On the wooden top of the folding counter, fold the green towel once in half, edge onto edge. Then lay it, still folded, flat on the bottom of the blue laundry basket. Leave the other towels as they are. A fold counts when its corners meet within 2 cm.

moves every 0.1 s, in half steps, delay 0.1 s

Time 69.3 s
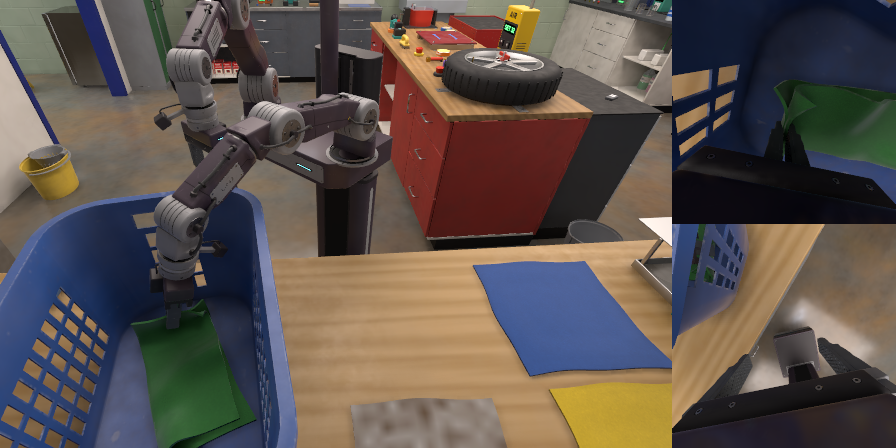C539 R428621433500600500424500565110e435535494 L413662363471595490542503409006e469577419

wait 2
L500496504
L500496504500500500516
L500494502
L500492502
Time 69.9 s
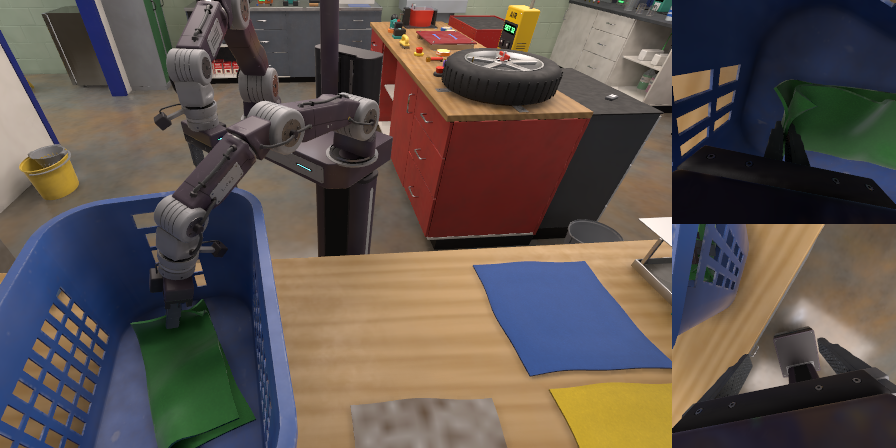C539 R428621433500600500424500565110e435535494 L413662364471595490542503409006e469577419

L500482504
L501468506500500500503
L503456508498502500500
L504450506496506498508
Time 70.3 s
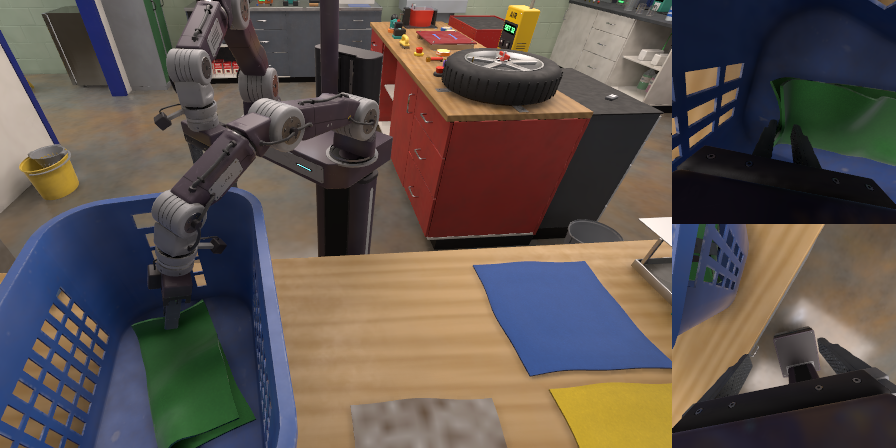C539 R428621433500600500424500565110e435535494 L413657364471595490542503409025e470572420

L512444501489514493500
L520442496483522489507
L524448494481534488500
L523458492481542484504
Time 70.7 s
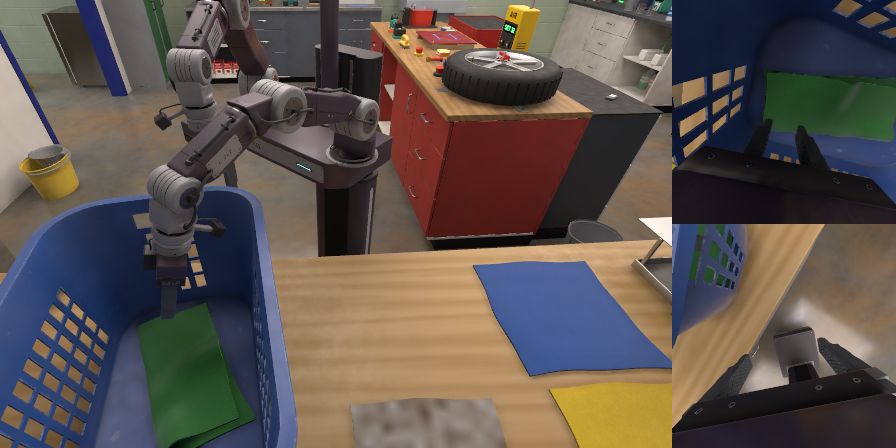C539 R428621433500600500424500565110e435536494 L416646363474595484530493405040e472563423

L523468492481546484500
L520474494483548483504
L518478495485548483500
L516478497485546483503
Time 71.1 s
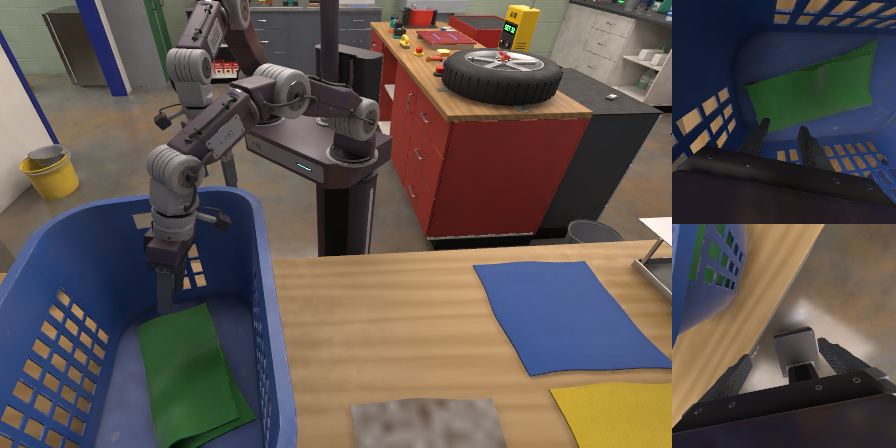C539 R428621433500600500424500565110e435536494 L420639361479596480494478403048e473560425

L516482497485546485500
L514482497485548485503
L516484497485548483500
L516484497485548483503
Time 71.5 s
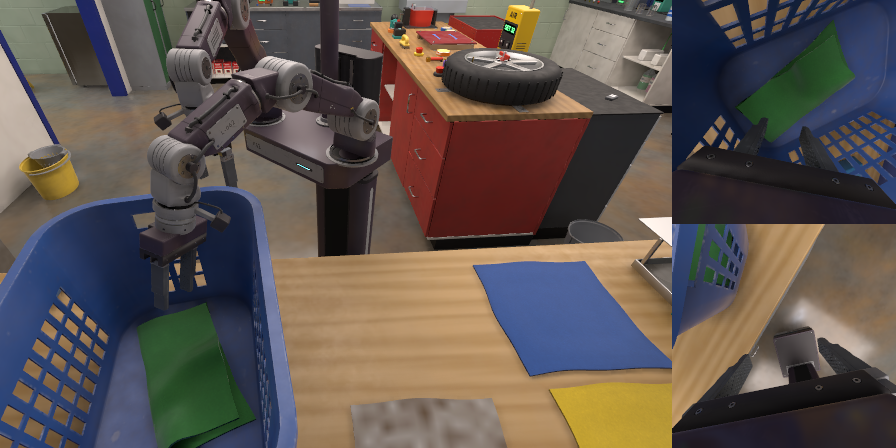C539 R428621433500600500424500565110e435536494 L424636360481595476458470414054e474556426

L514482497485548485500
L514482495487548485503
L516484497487548483500
L516484497487546485500
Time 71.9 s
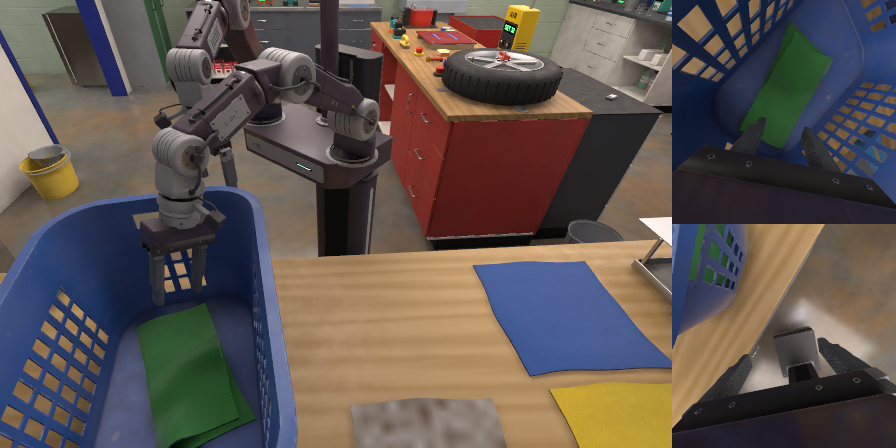C539 R428621433500600500424500565110e435536494 L426633358482594472431468435060e475554427

L512486497487538487500
L508488499491528491500
L504492502496516494500
L502496502498504498503
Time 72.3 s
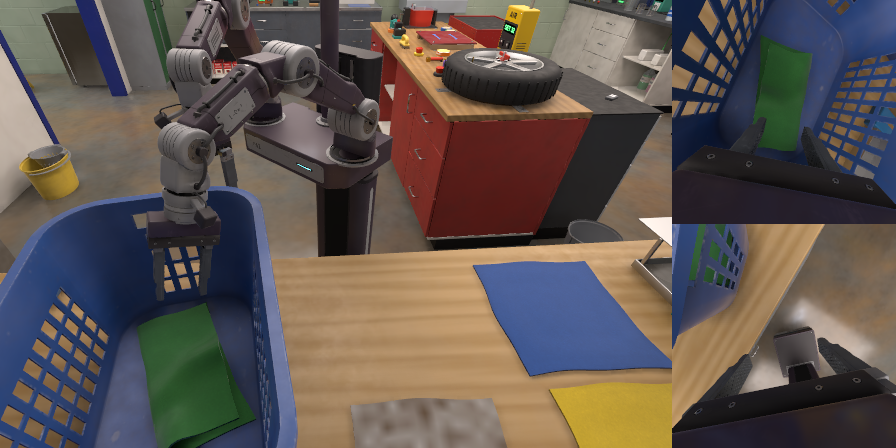C539 R428621433500600500424500565110e435536494 L429630357483593469412471462060e477551429

L500498502
hold
hold
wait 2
L506512498500500496500
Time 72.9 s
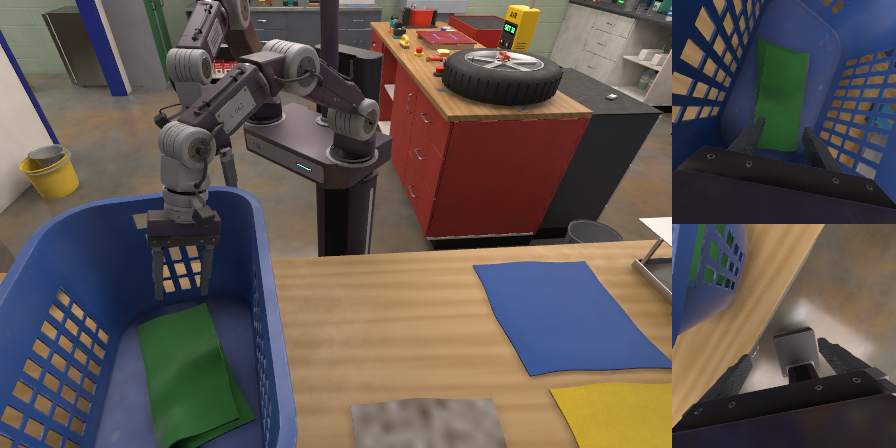C539 R428621433500600500424500565110e435536494 L429630357483593468412471462063e477551429

L513528491499498492500
L521550484499498486500
L526566478498496480500
L532578473498494476500
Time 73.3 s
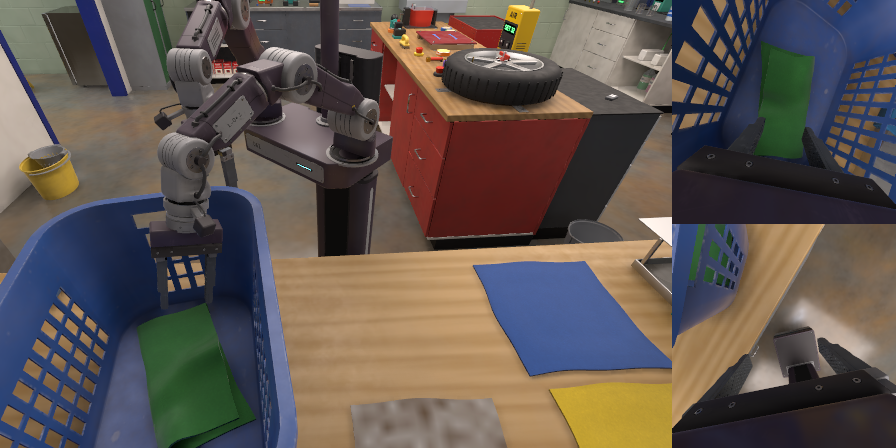C539 R428621433500600500424500565110e435536494 L431636355489594468411476461063e475555426

L532580473498494474500
L528570478498496478500
L521554484499498484500
L513538491497498490500
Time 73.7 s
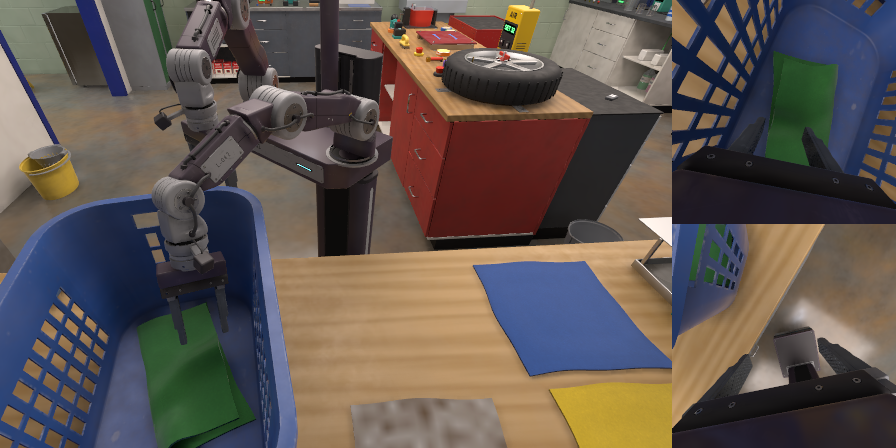C539 R428621433500600500424500565110e435535494 L438653349506595468410491458063e470571421

L506526498
L502520502
L500520502
L500520502500500500500
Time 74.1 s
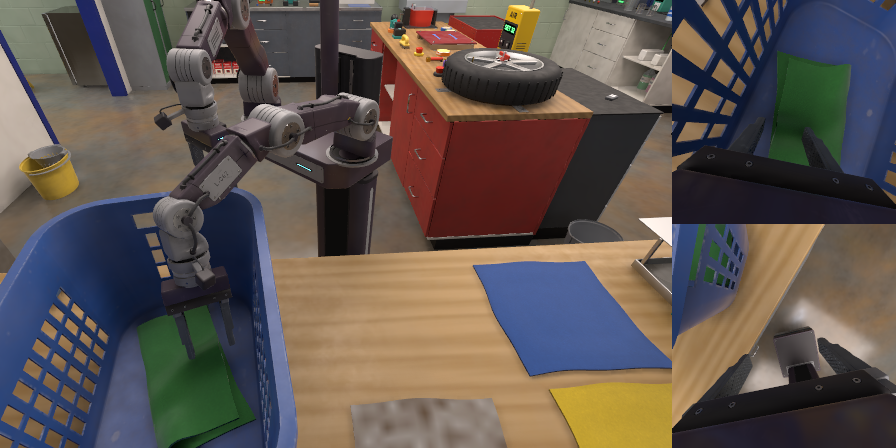C539 R428621433500600500424500565110e435535494 L439660347510594467410495457063e469578419

L500520504
L500520504
L500518504
L500510502
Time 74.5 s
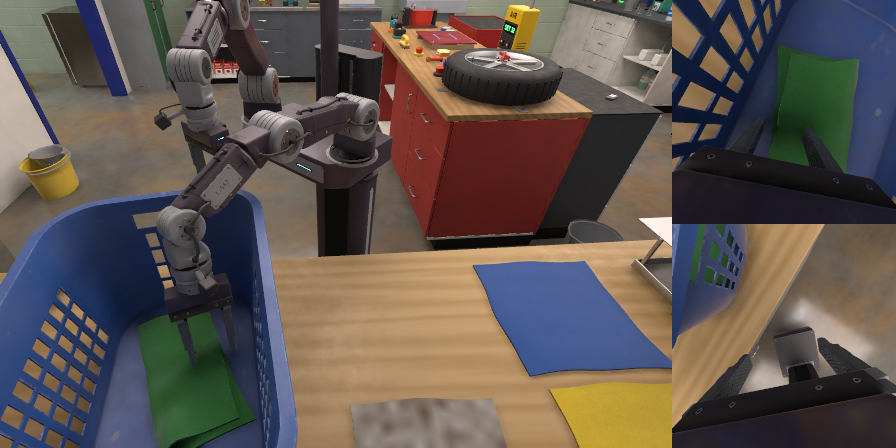C539 R428621433500600500424500565110e435535494 L439665347510594467410495457063e469582419

hold
hold
hold
L500502502
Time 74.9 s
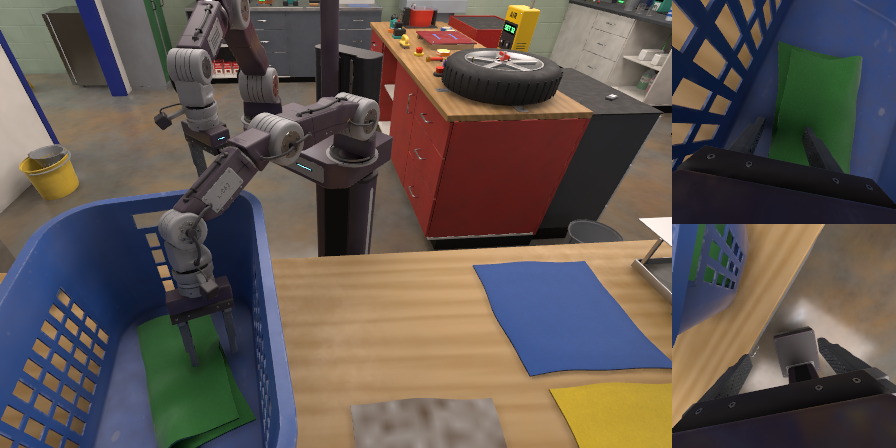C539 R428621433500600500424500565110e435536494 L439666347510594467410495457063e469582418

L500506502
hold
hold
hold
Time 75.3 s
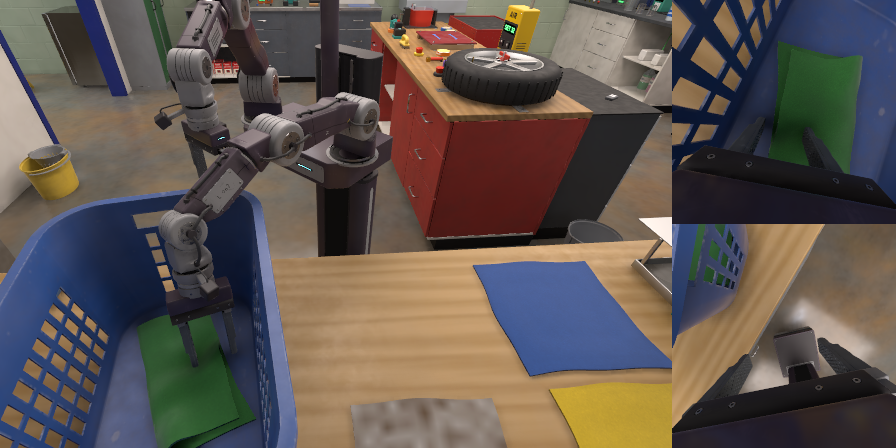C539 R428621433500600500424500565110e435536494 L439666347510594467410494458063e469583418

L500502500502510498497
L500500498502518496489
L498500496502520496500
L496500496500518498481
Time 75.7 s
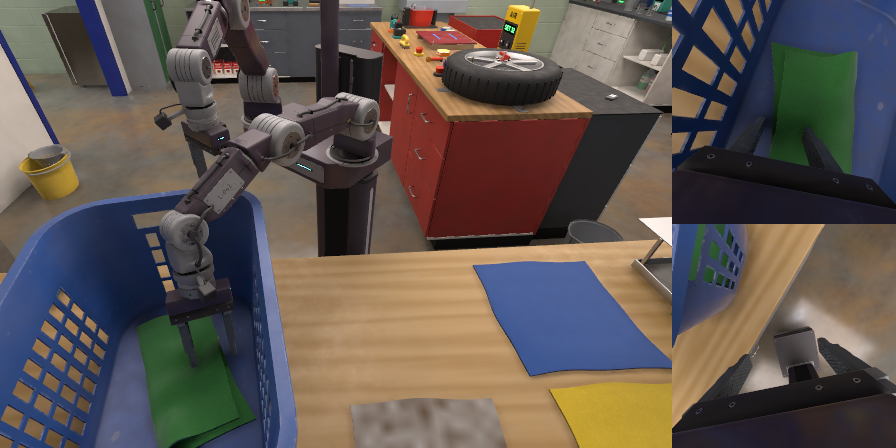C539 R428621433500600500424500565110e435536494 L439666346508594467406496467052e469583418

L494502497500514500500
L494502499500510500490
L492502499500506502490
L492502501500504502490
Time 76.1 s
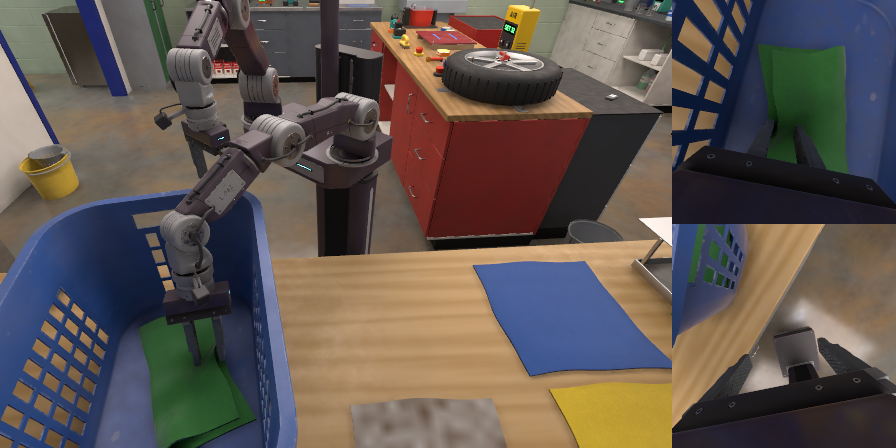C539 R428621433500600500424500565110e435536494 L437666345505594466404496474034e469583418

L492502501498502502490
L492502501498502502503
L494502501
L496502502500500502500
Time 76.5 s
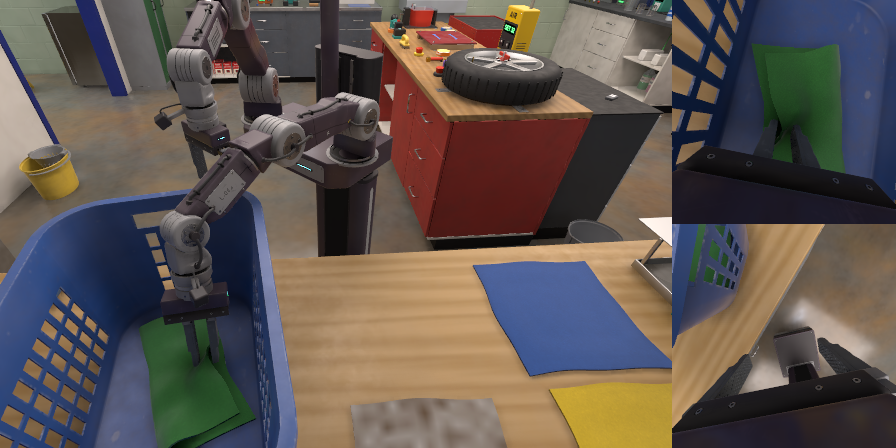C539 R428621433500600500424500565110e435536494 L436666345503594465403494476027e469583418

hold
hold
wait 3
L498502502500500502490
L494502501499500506490
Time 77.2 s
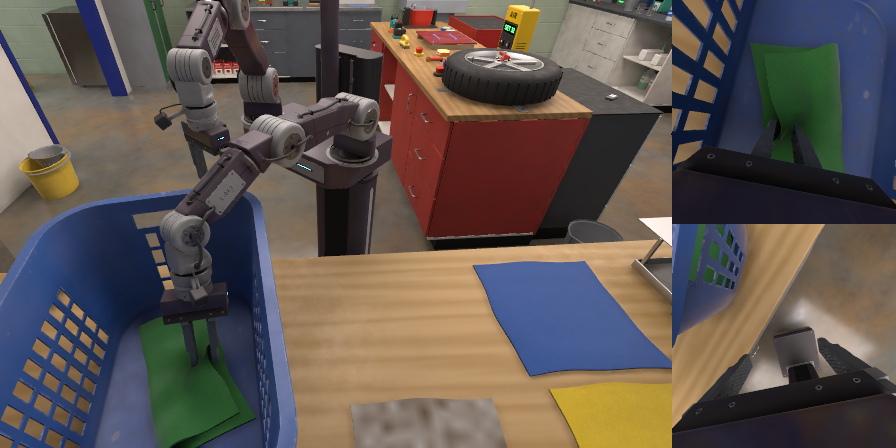C539 R428621433500600500424500565110e435536494 L435666344502594465403493475027e470583418

L492500501499500508490
L492500501499500508490
L494500501498500504491
L494498501498500500492
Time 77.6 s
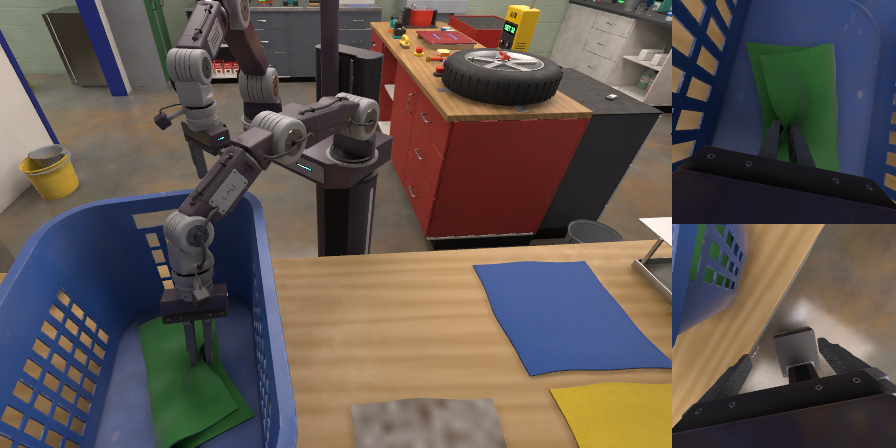C539 R428621433500600500424500565110e435536494 L434666344497593464404488475009e470581418

L494498501
L494498501
L494498502
L498498504
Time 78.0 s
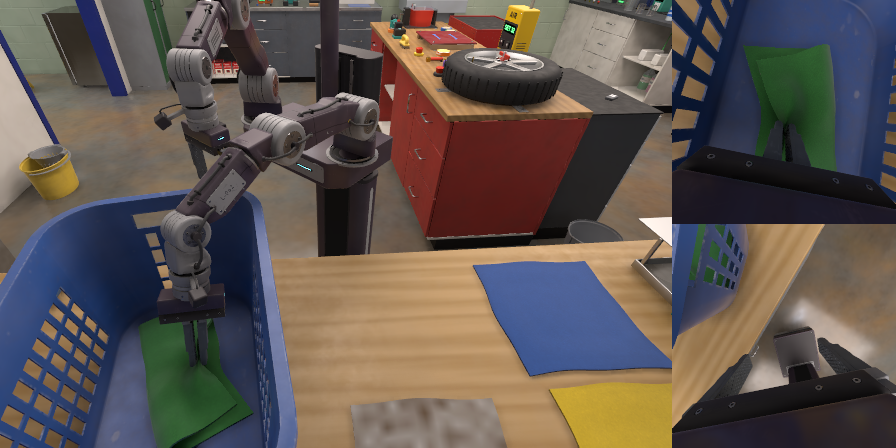C539 R428621433500600500424500565110e435536494 L432666344498593464404488475008e469582418

L500496502
L500494502
hold
L500494502
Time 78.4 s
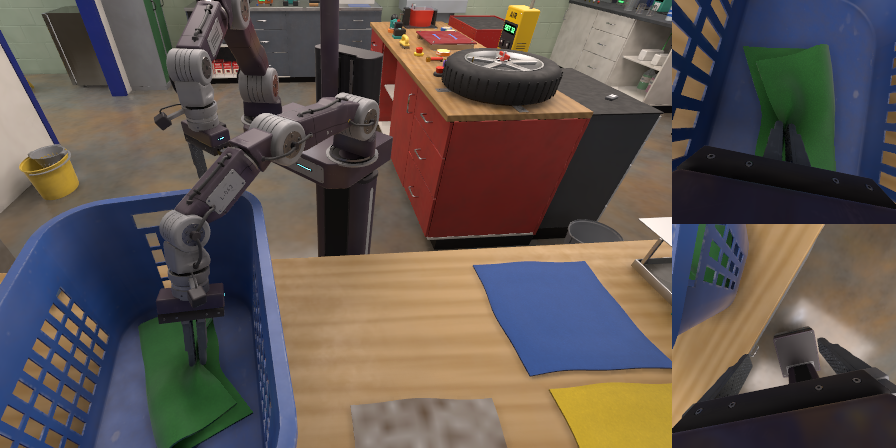C539 R428621433500600500424500565110e435536494 L432665344498593464404488475007e469582418

hold
L500496504500500500495
L500498504
hold
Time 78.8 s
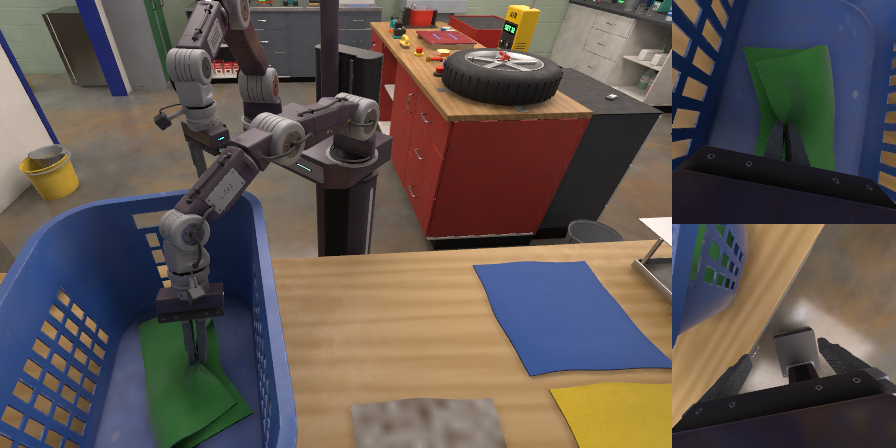C539 R428621433500600500424500565110e435535494 L432665344498593464404488475007e469582418

hold
hold
hold
L509486509502502496500
L515476517503502494500
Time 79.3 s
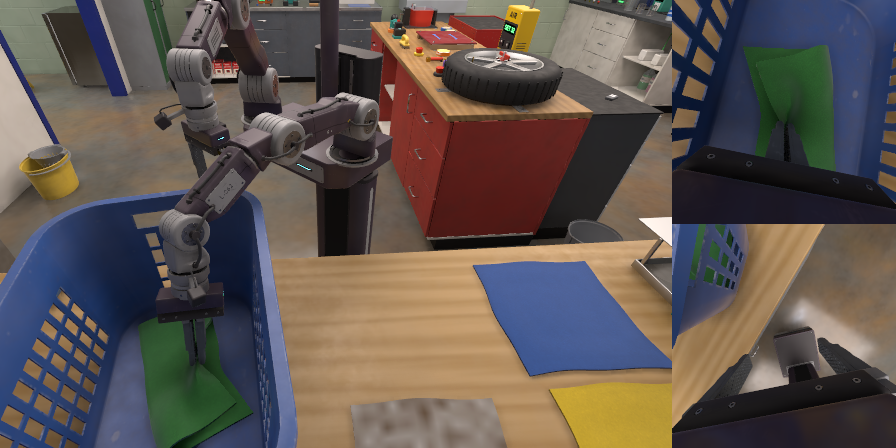C539 R428621433500600500424500565110e435536494 L433664344498593464404489476004e470581418

L520480522506486496500
L524492524506472498500
L530504522505472494500
L532510519507480489500
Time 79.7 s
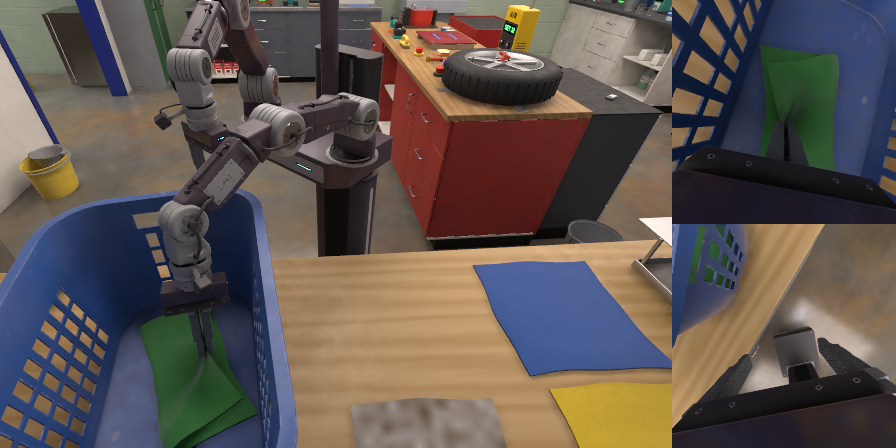C539 R428621433500600500424500565110e435535494 L438662348506595468408493462004e470578419

L523506512505488492500
L511502507
hold
hold
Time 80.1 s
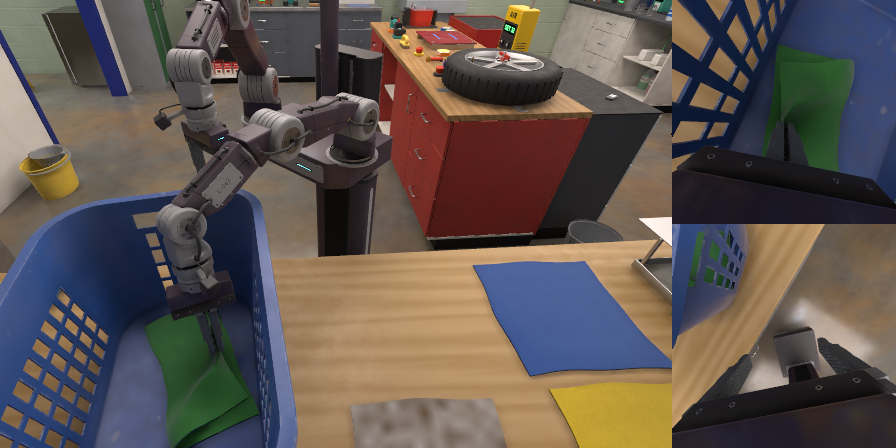C539 R428621433500600500424500565110e435535494 L441664349511595471410497457004e469580419

hold
L504498506500498498500
L511498509502498496500
L513498511503498494500
L513498511503498494500
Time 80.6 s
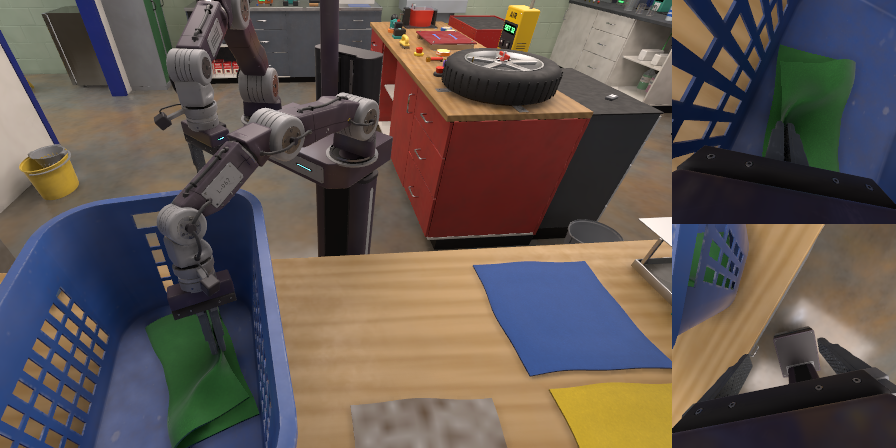C539 R428621433500600500424500565110e435535494 L442664350513595472410499457004e469580419

L509500509
L505498508502498498500
hold
hold
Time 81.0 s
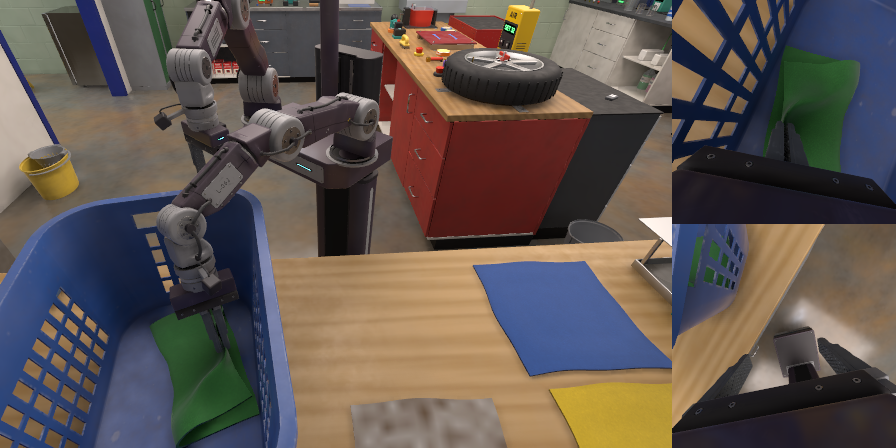C539 R428621433500600500424500565110e435535494 L443664351515595473410502456004e469581419

hold
hold
L502498504500500500514
L504494506500500500516
L506482505500500498500
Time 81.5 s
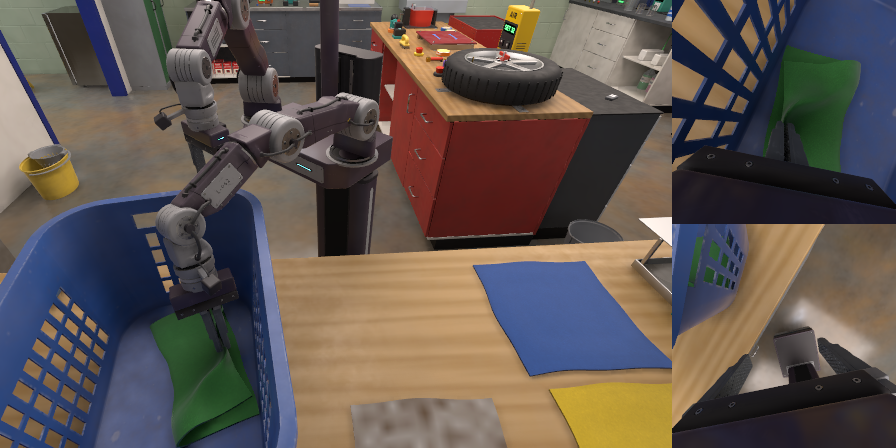C539 R428621433500600500424500565110e435535494 L443664351515595474410502456020e469580419

L509470507
L505458510500500500500
L499452510500500504503
L489444513503502510500
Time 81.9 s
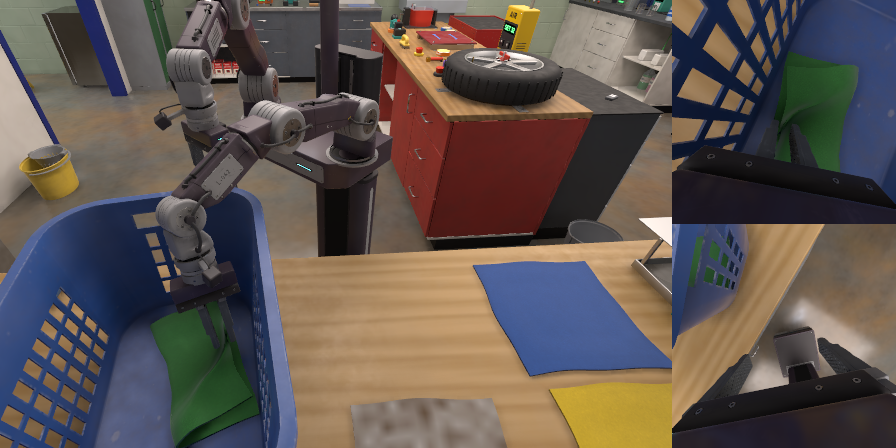C539 R428621433500600500424500565110e435535494 L444657352515595473410502456023e470573420

L479438516503504514500
L471432518501506516500
L465428519500506518500
L464424521498504518500
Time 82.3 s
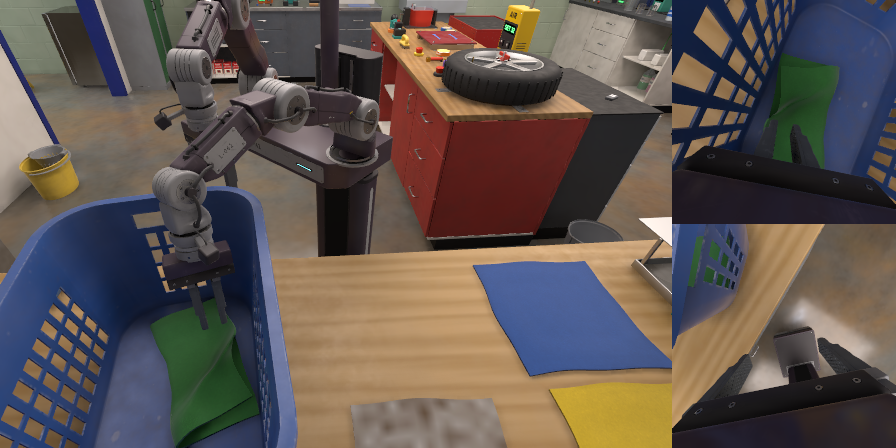C539 R428621433500600500424500565110e435536494 L439644355504596474409493459023e473561423

L466426521497504516500
L473442516497504512500
L481460512499502508500
L489478507
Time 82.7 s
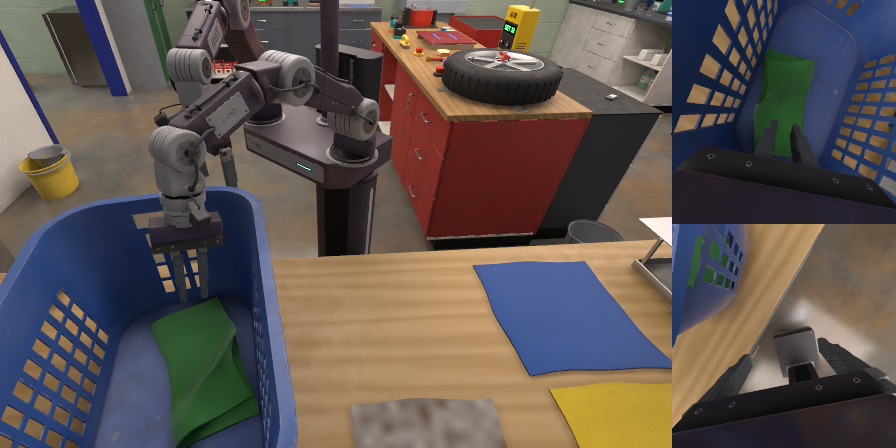C539 R428621433500600500424500565110e435536494 L433631358493596472409482462023e475554428

hold
hold
hold
hold
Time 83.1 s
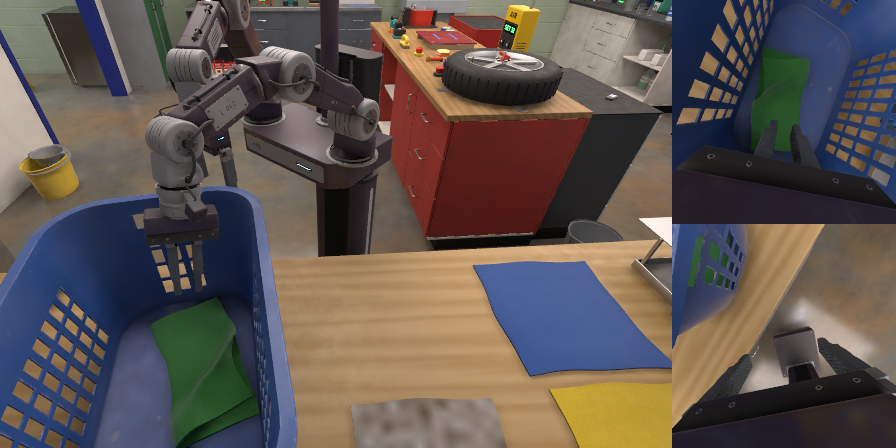C539 R428621433500600500424500565110e435536494 L432629358493596472409482462023e475554428

L502498504500500500522
hold
hold
hold
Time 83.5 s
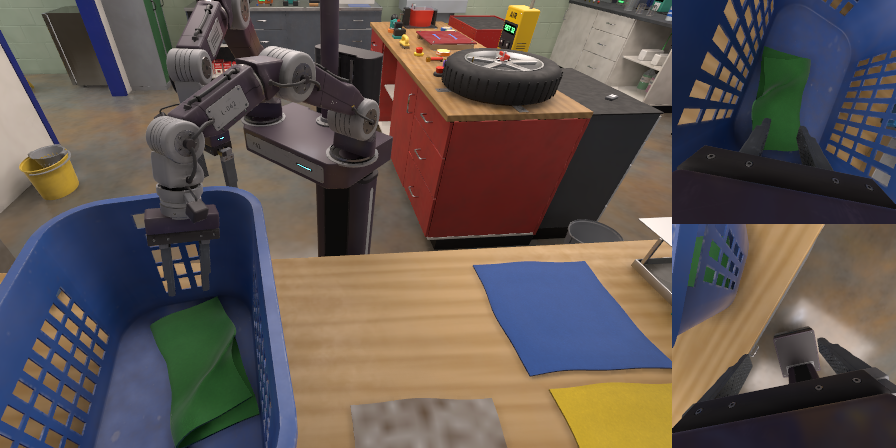C539 R428621433500600500424500565110e435536494 L432629358493596472409482462045e475554428

L500498502498500500524
hold
L500496504500500500500
hold
